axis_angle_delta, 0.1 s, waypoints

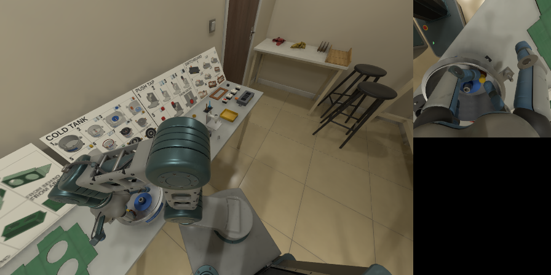R 248 351 102, 0 0 -100, 87 50 0, 17, tips 0 -18 157, 97 0 156, 0 18 157, -97 0 156. Base. Camera 9 130 679, 58 -28 -77, -43 -90 0

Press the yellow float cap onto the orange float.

rotation: 0.40 -0.12 0.91 0.3; gripper: 2.1; thumb: 0.0 -0.2 0.1; index: 1.7 0.0 -1.0; middle: 0.0 0.2 0.1; ring: -1.6 0.0 -0.9
base: 0.0 0.0 0.0
